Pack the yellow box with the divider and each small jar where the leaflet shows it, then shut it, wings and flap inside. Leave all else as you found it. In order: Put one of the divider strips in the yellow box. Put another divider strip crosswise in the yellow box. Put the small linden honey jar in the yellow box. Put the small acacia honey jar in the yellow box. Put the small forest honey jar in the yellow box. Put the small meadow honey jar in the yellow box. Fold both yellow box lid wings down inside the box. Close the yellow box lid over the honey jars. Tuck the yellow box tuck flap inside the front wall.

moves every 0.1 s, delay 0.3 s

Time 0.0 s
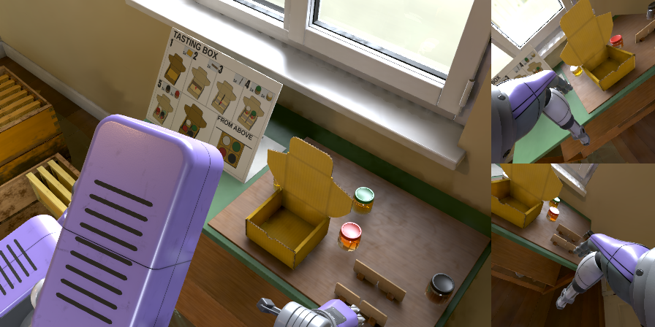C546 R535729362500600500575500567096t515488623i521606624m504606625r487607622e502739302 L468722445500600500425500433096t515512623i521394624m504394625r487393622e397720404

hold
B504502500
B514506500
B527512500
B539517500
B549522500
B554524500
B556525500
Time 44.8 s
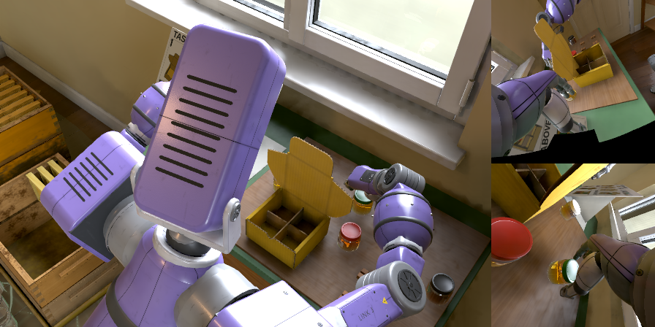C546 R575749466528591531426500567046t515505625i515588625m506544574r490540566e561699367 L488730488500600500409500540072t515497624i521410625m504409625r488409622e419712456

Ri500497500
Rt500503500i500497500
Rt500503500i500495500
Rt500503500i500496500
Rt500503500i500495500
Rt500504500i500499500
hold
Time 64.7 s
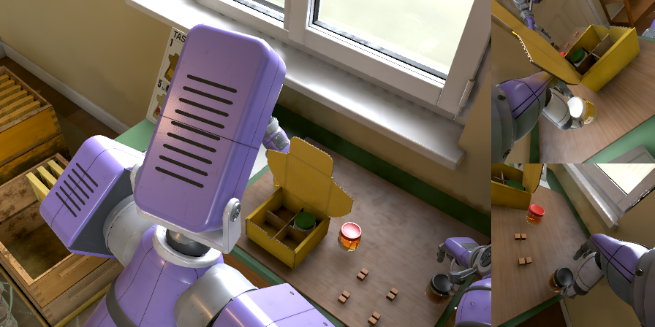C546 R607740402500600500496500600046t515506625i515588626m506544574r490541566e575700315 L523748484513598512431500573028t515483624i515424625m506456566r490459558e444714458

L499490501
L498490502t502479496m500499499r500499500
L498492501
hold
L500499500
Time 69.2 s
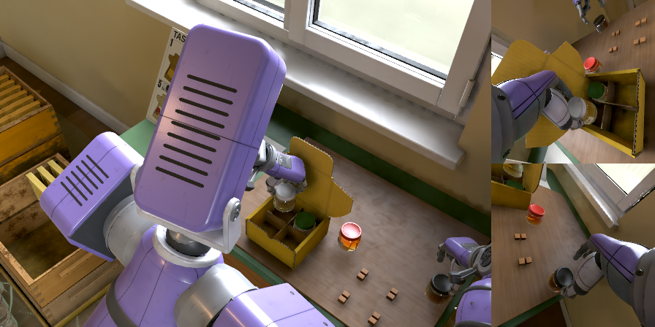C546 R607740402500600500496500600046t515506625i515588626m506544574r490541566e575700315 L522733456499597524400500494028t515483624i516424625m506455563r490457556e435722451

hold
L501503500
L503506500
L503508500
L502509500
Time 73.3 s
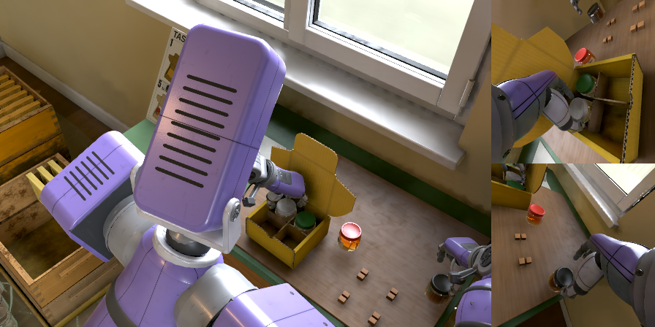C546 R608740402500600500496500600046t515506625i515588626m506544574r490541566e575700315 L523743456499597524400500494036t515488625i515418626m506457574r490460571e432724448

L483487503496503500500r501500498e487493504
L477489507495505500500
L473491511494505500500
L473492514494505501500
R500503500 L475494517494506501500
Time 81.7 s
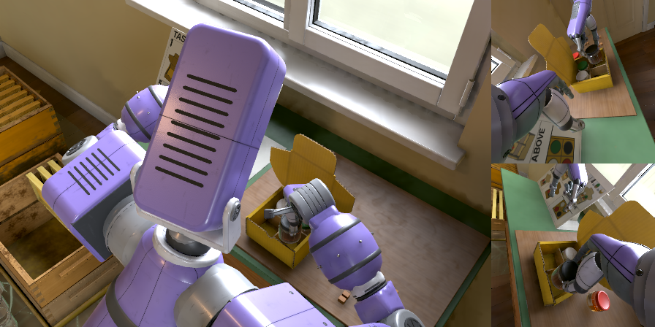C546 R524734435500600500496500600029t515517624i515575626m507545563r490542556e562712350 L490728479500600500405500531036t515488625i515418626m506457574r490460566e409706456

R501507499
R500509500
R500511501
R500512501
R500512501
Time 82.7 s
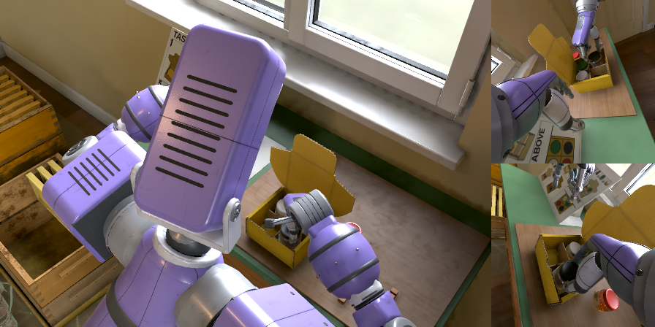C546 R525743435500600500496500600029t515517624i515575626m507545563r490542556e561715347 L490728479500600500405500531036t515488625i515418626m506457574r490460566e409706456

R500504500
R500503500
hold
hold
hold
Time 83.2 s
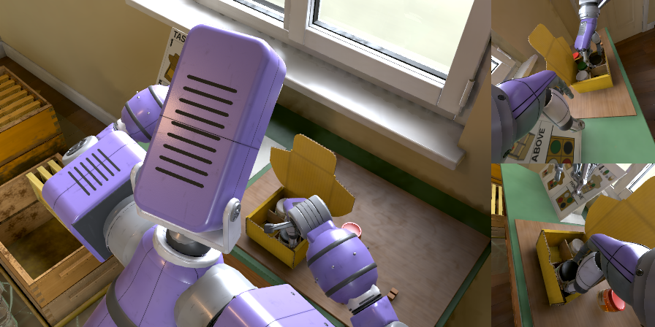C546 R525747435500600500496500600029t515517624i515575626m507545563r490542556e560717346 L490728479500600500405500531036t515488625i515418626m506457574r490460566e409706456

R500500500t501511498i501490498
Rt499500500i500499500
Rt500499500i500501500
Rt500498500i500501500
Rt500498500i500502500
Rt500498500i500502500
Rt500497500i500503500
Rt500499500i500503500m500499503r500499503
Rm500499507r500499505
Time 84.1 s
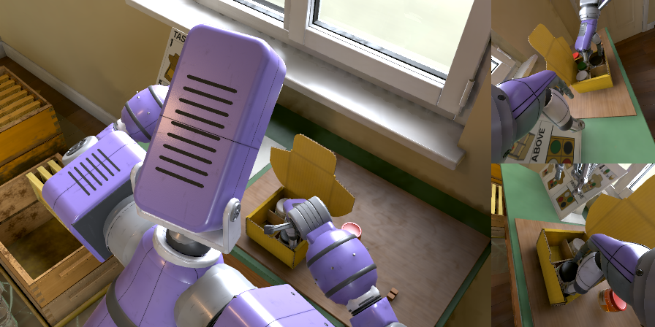C546 R525747435500600500496500600034t515513624i515579626m507545563r490542556e560717346 L490728479500600500405500531036t515488625i515418626m506457574r490460566e409706456

Rm500498507r500498506
Rm500500506r500499506
Rm500500504r500499505
Rm500500503
Rr500500502
Rm500500501
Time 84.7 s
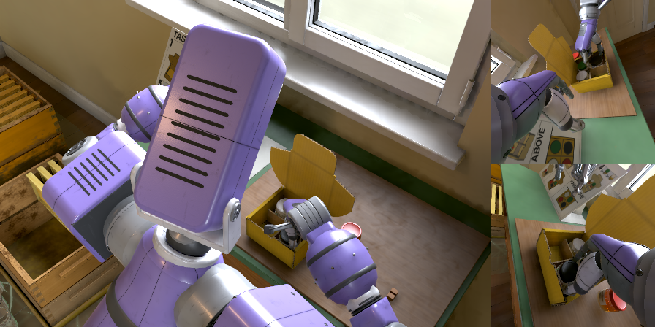C546 R525747435500600500496500600035t515512624i515581626m507543571r490540563e560717346 L490728479500600500405500531036t515488625i515418626m506457574r490460566e409706456

R500496500
R501489500
R501483500
R500481500
R500483499
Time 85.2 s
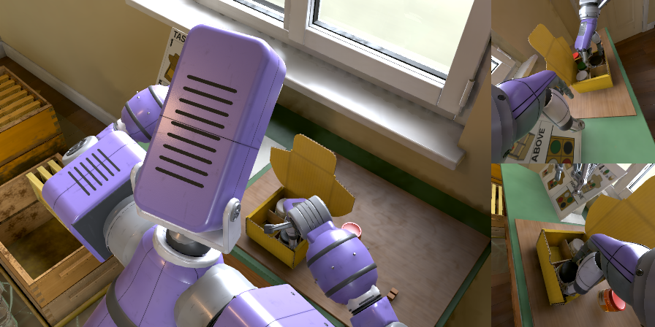C546 R525746435500600500496500600035t515512624i515581626m507543574r490540566e561716347 L490728479500600500405500531036t515488625i515418626m506457574r490460566e409706456

R501482499
R501485499
hold
hold
hold
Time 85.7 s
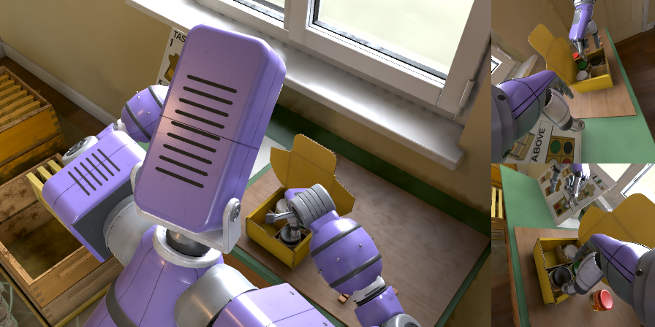C546 R525736435500600500496500600035t515512624i515581626m507543574r490540566e563712349 L490728479500600500405500531036t515488625i515418626m506457574r490460566e409706456

R507497496500504501500t500494500i500506500
R514493491500507503500t500493500i500508500
R518492488500509504500
R520494487500510505500e508497482
R521496488500511505500
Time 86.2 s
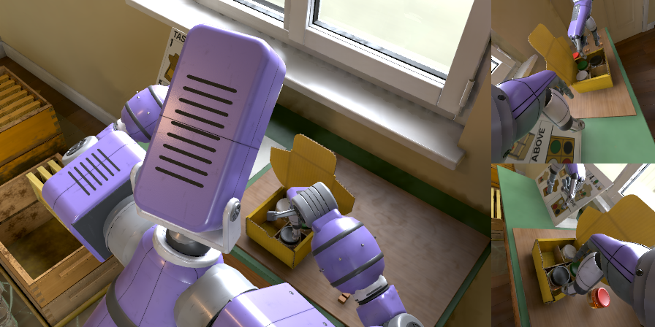C546 R528734433498600500501500600041t515508624i515586626m507543574r490540566e564712347 L490728479500600500405500531036t515488625i515418626m506457574r490460566e409706456

R523497488501513505500
R526499487501513505500
R529501487502513505500
R530503487502513506500
R531503488502513506500
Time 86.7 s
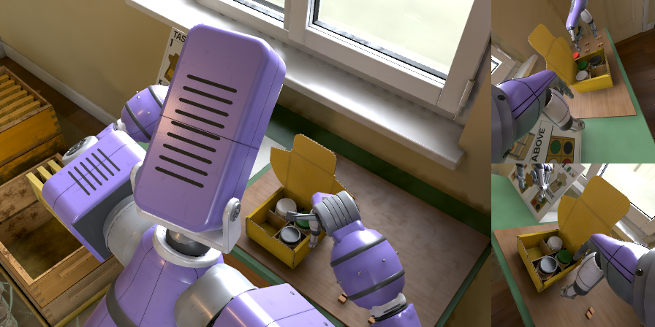C546 R539732426489599503522499597046t515506624i515589626m507543574r490540566e567712336 L490728479500600500405500531036t515488625i515418626m506457574r490460566e409706456

R530503492502513505500
R527504498502513505500
R523505506502513504500
R519506512502513504500
R515508517502512503500
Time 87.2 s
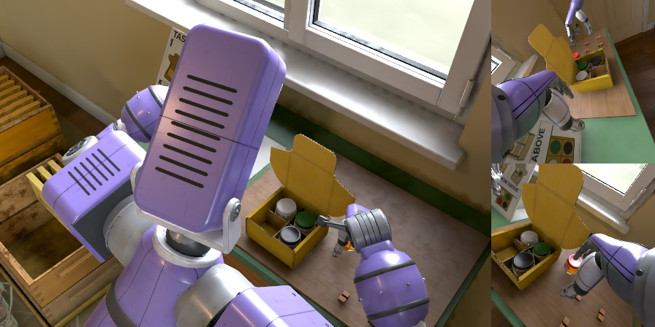C546 R555734422481598510545499589046t515505624i515589626m507543574r490540566e568713325 L490728479500600500405500531036t515488625i515418626m506457574r490460566e409706456

R514509520501511502500
R513509523501510502500e496503519
R512508522502509501500
R507505514501506500500
hold
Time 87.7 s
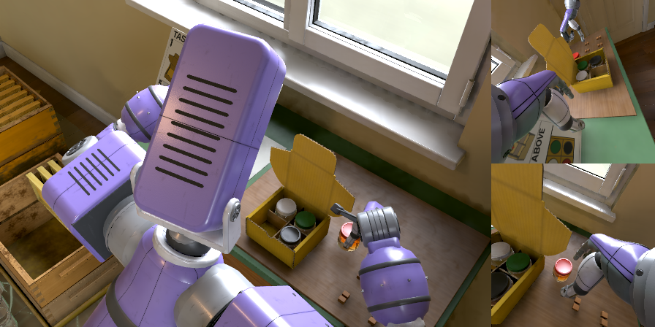C546 R563738431478596517563501578046t515505624i515589626m507543574r490540566e565715332 L490728479500600500405500531036t515488625i515418626m506457574r490460566e409706456

hold
hold
hold
R498504502
R496507504
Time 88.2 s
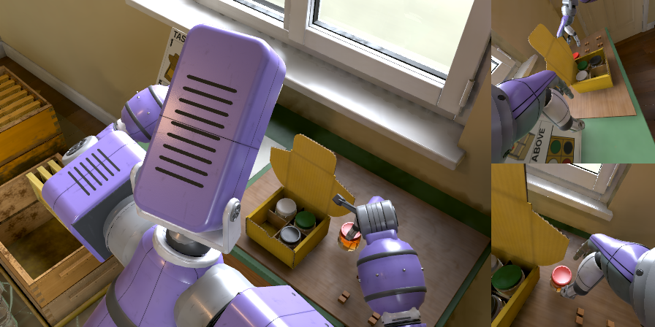C546 R565739435479596519567500574046t515505624i515589626m507543574r490540566e565715335 L490728479500600500405500531036t515488625i515418626m506457574r490460566e409706456

R495510505
R495511504
R495513504
R496513503
R498512502
R499511501
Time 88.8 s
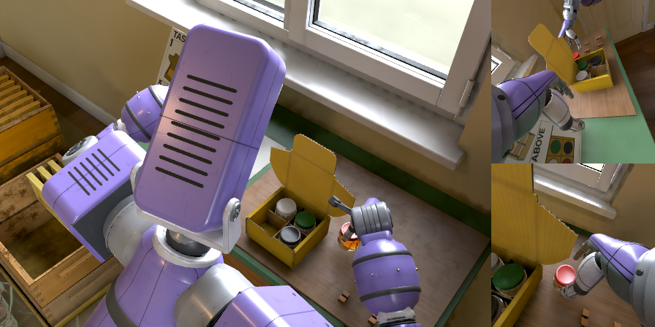C546 R563744437478596519567500574046t515505624i515589626m507543574r490540566e562718336 L490728479500600500405500531036t515488625i515418626m506457574r490460566e409706456

hold
R500502500
hold
hold
R500500500t500506500i500496500
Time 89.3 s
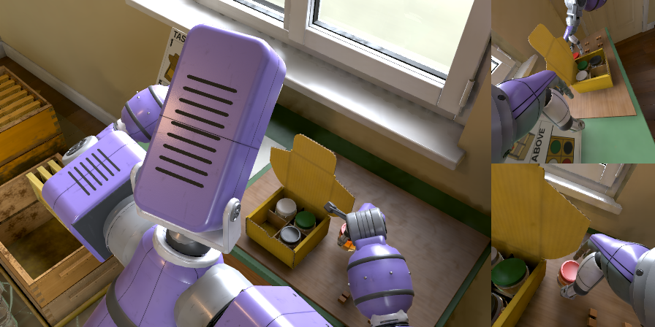C546 R562749438479596519567500574046t515505624i515589626m507543574r490540566e561719336 L490728479500600500405500531036t515488625i515418626m506457574r490460566e409706456

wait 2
Rt500504500i500496500
Rt500503500i500496500
Rt500503500i500496500
Rt500503500i500496500
Rt500503500i500495500
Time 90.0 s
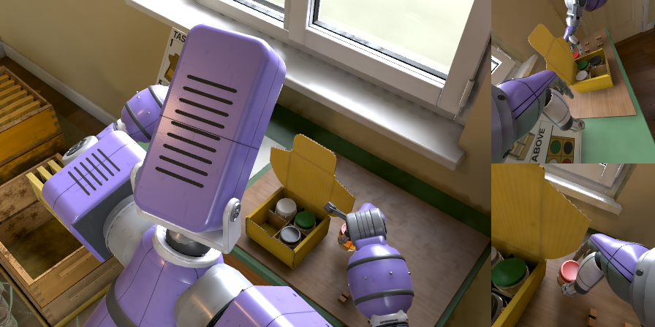C546 R562749438479596519567500574036t515512624i515583626m507543574r490540566e561720336 L490728479500600500405500531036t515488625i515418626m506457574r490460566e409706456

Rt500503500i500495500
Rt500504500i500499500
Rt500504500
Ri501494499
Rt501510499i501486498m500500498r500500498
Rt502517497i502479496m500500497r500500497
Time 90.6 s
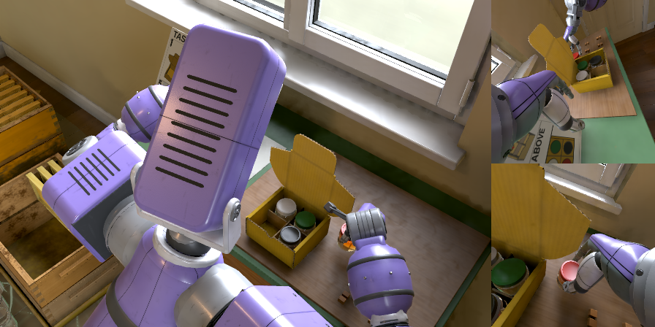C546 R562749438479596519567500574030t515517625i515579626m507543574r490540566e561719336 L490728479500600500405500531036t515488625i515418626m506457574r490460566e409706456

Rt502520496i502479496m500500497
Rt502521496i502479496m500500497r500500497
Rm500500497r500500497
Rm500500497
Rm500500497r500501497
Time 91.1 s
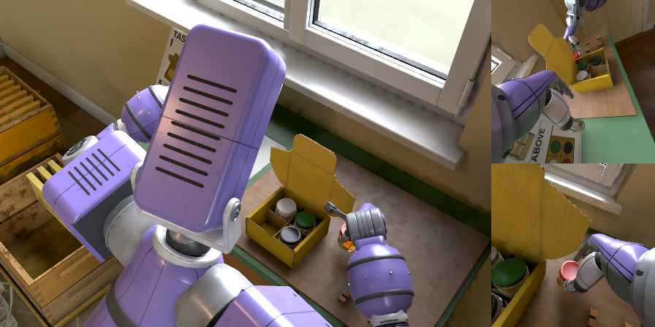C546 R562749438479596519567500574028t515518624i515577625m507543570r490540563e561720336 L490728479500600500405500531036t515488625i515418626m506457574r490460566e409706456

R500498500
R501496499m500500497r500501497
R502492498
R503490498
R503491498m500501498r500501498
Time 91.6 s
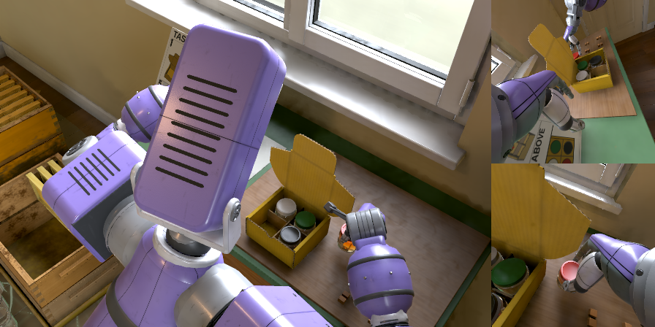C546 R562748438478596519567500574028t515517625i515576625m507543566r490541558e561719336 L490728479500600500405500531036t515488625i515418626m506457574r490460566e409706456

R503491498
R502493498
hold
hold
hold
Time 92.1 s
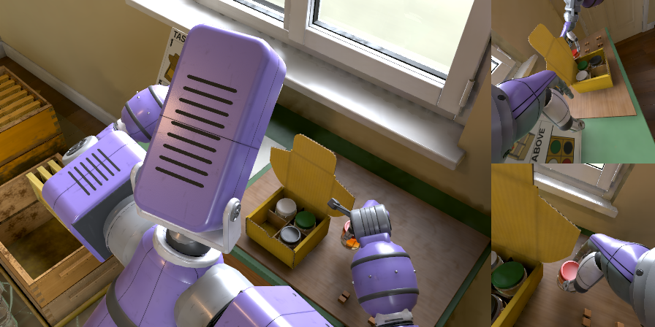C546 R563744437479596519567500574028t515517625i515576625m507544563r490542556e563718336 L490728479500600500405500531036t515488625i515418626m506457574r490460566e409706456

R497496493500499500500
R494494486500497500500
R492492482500496500500e506496484
R491491483500496500500
R490487486500494500500
R487485487499492500500t501521495m500501499r500501500
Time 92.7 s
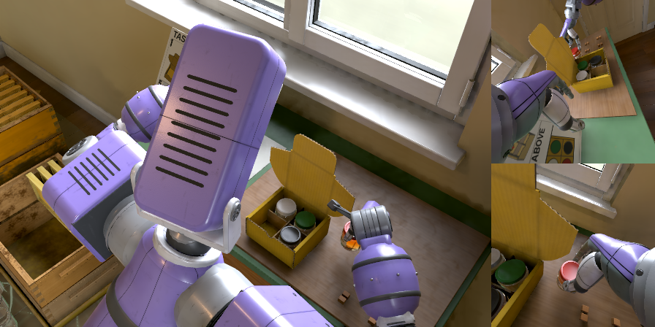C546 R562742433478596519565500576028t515517625i515576625m507544563r490542556e564717331 L490728479500600500405500531036t515488625i515418626m506457574r490460566e409706456

R486482488499490500500
R485481490500489501500
R485481490500489501500
R485483491500489500500
R483487494500488500500
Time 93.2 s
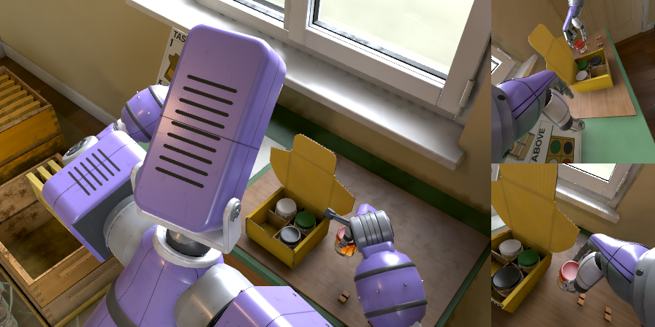C546 R555735425476596515554500584028t515518624i515577625m507545562r490543556e567714327 L490728479500600500405500531036t515488625i515418626m506457574r490460566e409706456

R481491499500488500500
R477494505500488500500
R474495511500488500500
R471496515499488501500
R471497518500489501500
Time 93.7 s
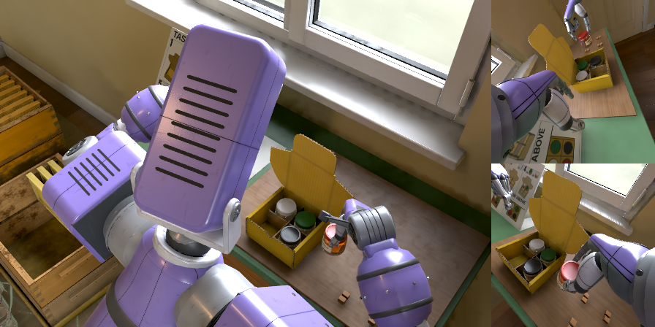C546 R546728422474596510535500594028t515518624i515577625m507545562r490543556e568712328 L490728479500600500405500531036t515488625i515418626m506457574r490460566e409706456

R472498519500489500500
R474498519500490500500
R474499520500492500500
R475500521501494500500e492498526
R476500521501494500500
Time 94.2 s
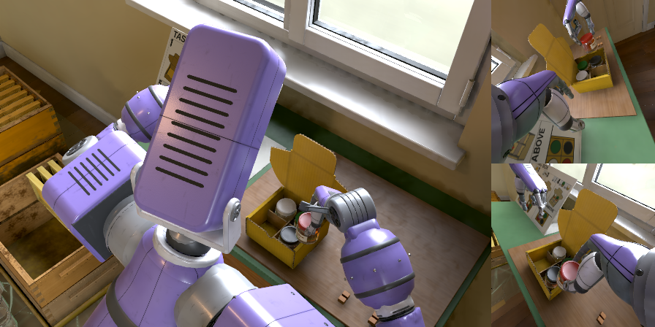C546 R531726431472596504514500599028t515518624i515577625m507545562r490543556e565712342 L490728479500600500405500531036t515488625i515418626m506457574r490460566e409706456

R478501520500494500500
R482501517500495500500
R486502513500495500500
R490505509
R492510507501498500500
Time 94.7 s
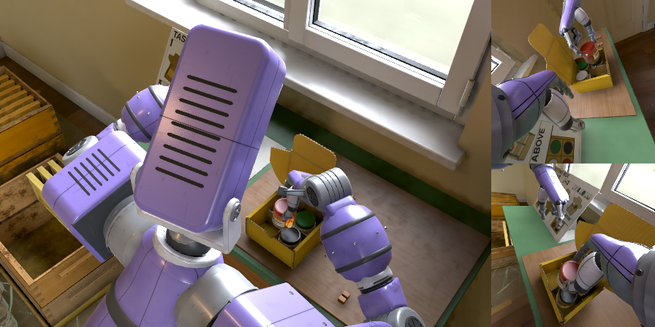C546 R518727441471596500502501600028t515518624i515577625m507545562r490543556e561711355 L490728479500600500405500531036t515488625i515418626m506457574r490460566e409706456

R495516504
R496518502
R498512501
hold
hold
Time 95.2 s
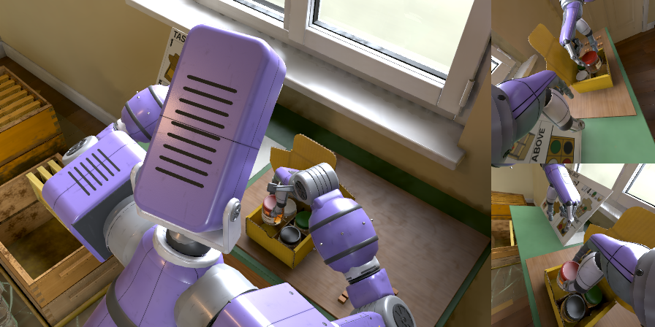C546 R514733445472596499498500600028t515518624i515577625m507545562r490543556e557714357 L490728479500600500405500531036t515488625i515418626m506457574r490460566e409706456

hold
R500503499
R500507499
R500510499
R500510499
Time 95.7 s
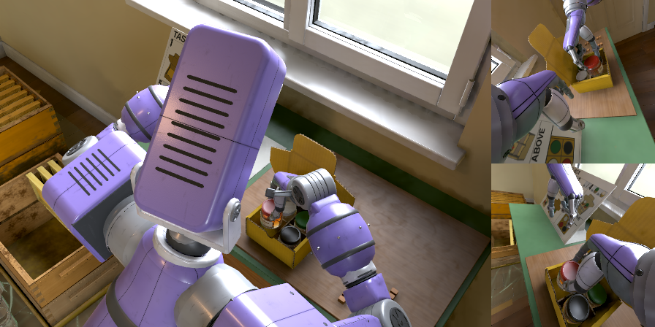C546 R513735446472596500498500600028t515518624i515577625m507545562r490543556e557715357 L490728479500600500405500531036t515488625i515418626m506457574r490460566e409706456

R500511499
R500511499
R500512499
R500511500
R500509500
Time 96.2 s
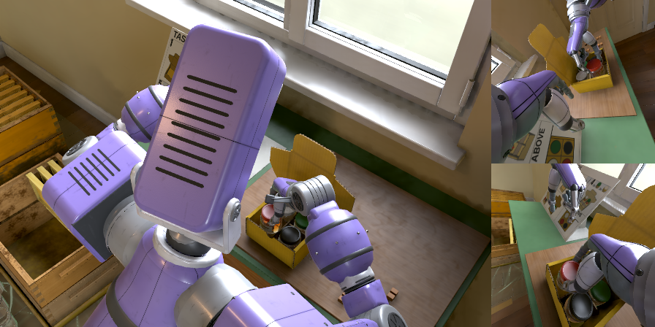C546 R513740445472596500498500600028t515518624i515577625m507545562r490543556e556717355 L490728479500600500405500531036t515488625i515418626m506457574r490460566e409706456

R501508500
R501508500
R502506501
R502504502
R502501502
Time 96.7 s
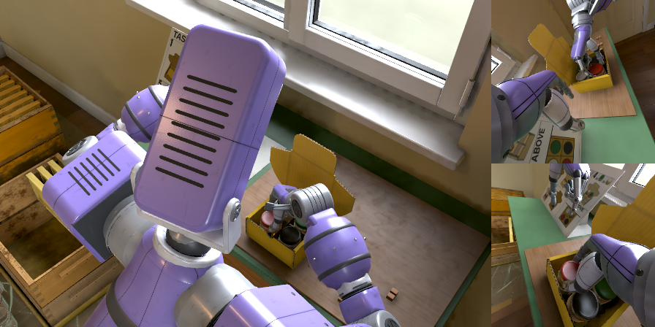C546 R514746445472596499498500600028t515518624i515577625m507545562r490543556e555719353 L490728479500600500405500531036t515488625i515418626m506457574r490460566e409706456

R501501501
R501501501
hold
hold
Rt500515497i502484497
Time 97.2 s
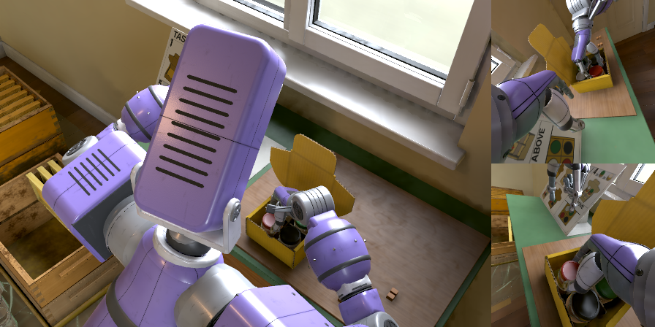C546 R514748446472596500498500600028t515518624i515577625m507545562r490543556e554719353 L490728479500600500405500531036t515488625i515418626m506457574r490460566e409706456

Rt500505499i501494499
Rt500499500i500501500
hold
Rt501499500i500502500
Rt500498500i500502500
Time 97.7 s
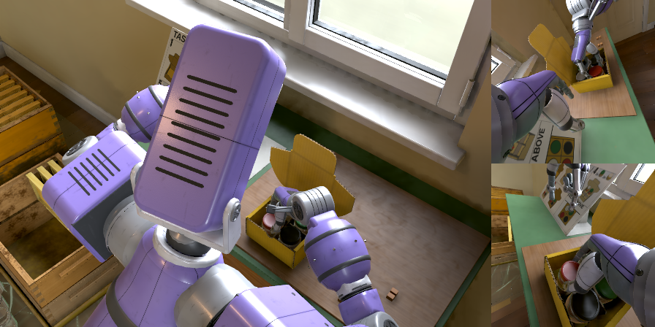C546 R514748446472596500498500600031t514516624i515578625m507545562r490543556e554719353 L490728479500600500405500531036t515488625i515418626m506457574r490460566e409706456

Rt500497500i500503500
Ri500502500
Ri500501500m500499504r500499503
Ri500499500m500498507r500499505
Rt501500500m500499508r500499505
Rm500499507r500499505
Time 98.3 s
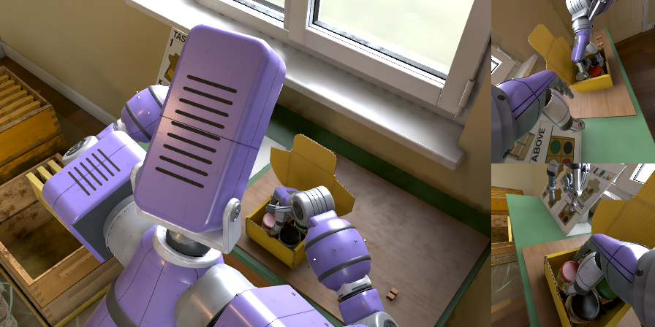C546 R514748446472596500498500600035t514513624i515581625m507545563r490543556e554719353 L490728479500600500405500531036t515488625i515418626m506457574r490460566e409706456

Rm500500505r500499505
Rr500499504
R500499500r500499503
R500492500m500500501
R500485500
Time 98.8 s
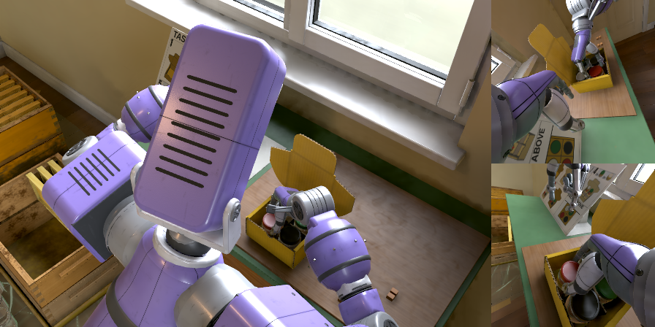C546 R514748446472596500498500600034t515513624i515580625m507543573r490541564e554719353 L490728479500600500405500531036t515488625i515418626m506457574r490460566e409706456

R500482500
R500482500
R500481500
R500483500
R500490500
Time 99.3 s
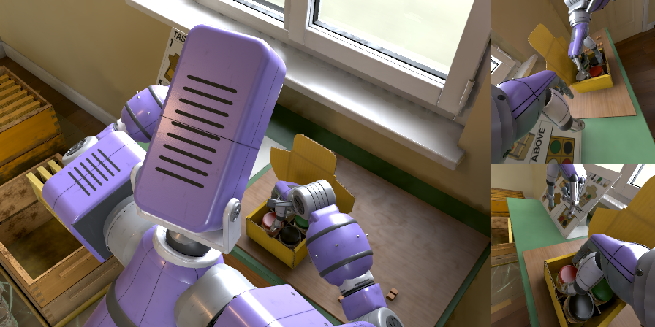C546 R514741446472596500498500600034t515513624i515580625m507543574r490540566e556717355 L490728479500600500405500531036t515488625i515418626m506457574r490460566e409706456

R500496500
hold
hold
R504498495500502502500t500498500i500503500e505498494 L501500501498497500500t500503500i500497500
R509496490500504504500t500492500i500508500 L502500501496494500500t500507500i500493500
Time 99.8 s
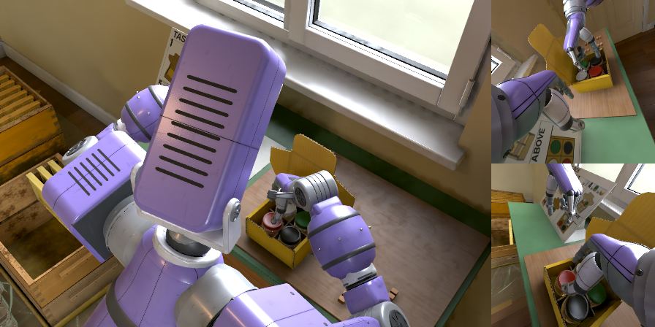C546 R515736446472596500498500600034t515513624i515580625m507543574r490540566e557715356 L490728479500600500405500531036t515488625i515418626m506457574r490460566e409706456

R512495487500505504500i500508500 L503500501494493500500
R513494487500506505500 L503500501493492501500
R514494487500506505500 L502500502493492501500
R515494487500506505500 L503501502493491500500
R515495486501506505500 L503501501493491500500
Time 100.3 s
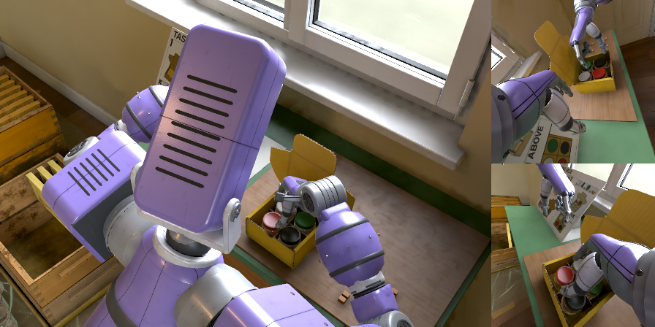C546 R519734441466594502505500600045t515506624i515588625m507543574r490540566e560715350 L491728479500600492402502521045t515494625i515412626m506457574r490460566e410707456

R515496486501507506500 L503500501492490501500
R515497486501507506500 L504500501492490501500
R516497486501507506500 L505500502492489500500
R517498485501507506500 L504501502492489500500
R517498485502508506500 L504500502491489501500
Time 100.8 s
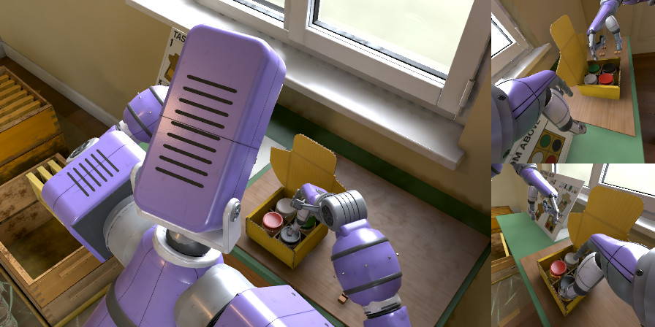C546 R526731434457590508517499599046t515505624i515588625m507543574r490540566e562717339 L493728480501598478400502504046t515495625i515412626m506457574r490460566e411708456

R518498485502508506500 L504500501491489501500
R518499486502508506500 L505501501491489500500
R518499487502508507500 L505501502492489498500
R518499488502508507500 L504501502492488497500
R518500490502508506500 L504501501492488496500
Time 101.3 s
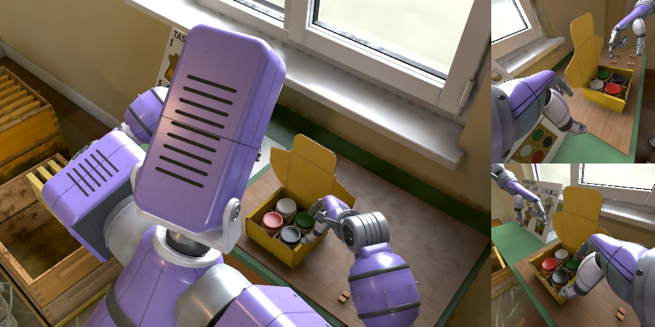C546 R535730427450585518531499595046t515505624i515588625m507543574r490540566e563718326 L495728480507593464401500483046t515495625i515412626m506457574r490460566e412709455

R517500492502508506500 L504501501492488496500
R515501494502508506500 L505501501492489496500
R515500496502508506500 L505502501492489497500
R514501499503508506500 L505502501492489497500
R514501502503508505500 L505502501492488496500
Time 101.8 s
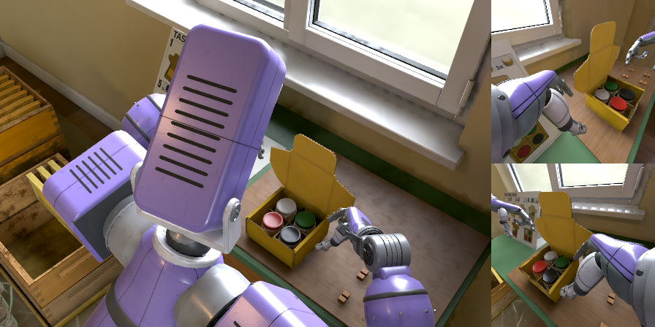C546 R544729422443577529545499589046t515505624i515588625m507543574r490540566e563719315 L498728480522586453407503462046t515495625i515412626m506457574r490460566e411713452

R515501505503508505500 L505502500493489496500
R517501508503508505500 L505502499493489497500
R517502509503508504500 L505501499493490497500
R516502509503507504500 L505502498493490496500
R513502509503506503500 L506502497494490495500
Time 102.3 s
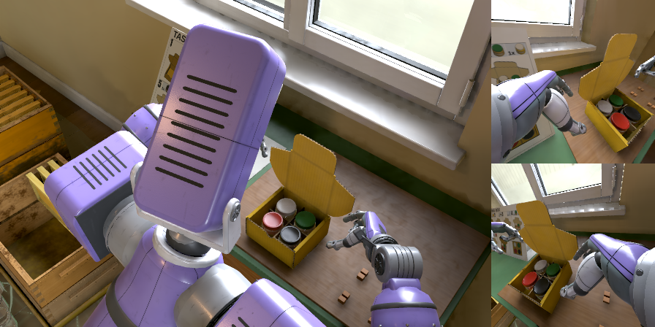C546 R552729424441570541557500582046t515505624i515588625m507543574r490540566e560720313 L501729480537577447417501444046t515495625i515412626m506457574r490460566e410717447

R508501510503506503500 L507502497495490496500
R501502513 L508502495495491496500
R495502516500503500500 L508502493496492496500
R490501514 L509501490497494497500
R488499509 L509500488499496498500
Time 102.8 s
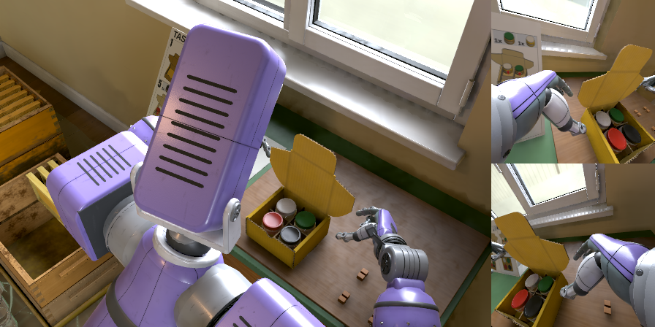C546 R558730430442564550566500575046t515505624i515588625m507543574r490540566e558723316 L505730479552567447429500430046t515495625i515412626m506457574r490460566e409723441

R492499504 L506499491
hold
hold
L500501500
R500500500
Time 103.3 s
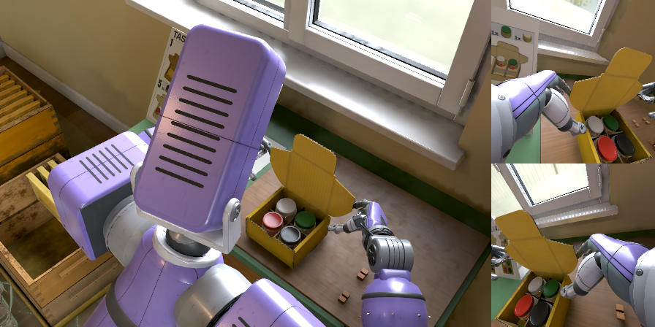C546 R554730434443564551567500574046t515505624i515588625m507543574r490540566e557725320 L509729475557564449433501425046t515495625i515412626m506457574r490460566e409725438

hold
hold
L500501499
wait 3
R498500498
R496499496
R494499494
R493499494
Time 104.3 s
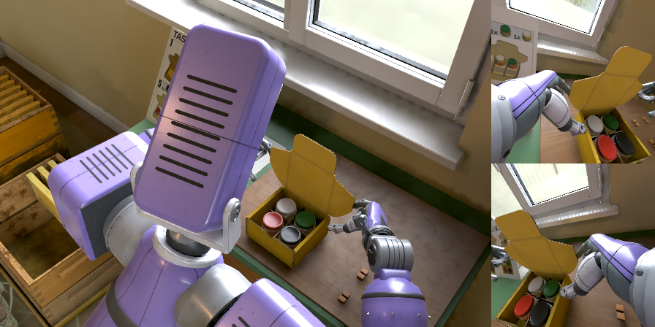C546 R554730434443564551567500574046t515505624i515588625m507543574r490540566e557725320 L509730474557564449433501425046t515495625i515412626m506457574r490460566e409726437

R491499493
R489499493
R488499494
R488499496e499500495
R492499498i501497500
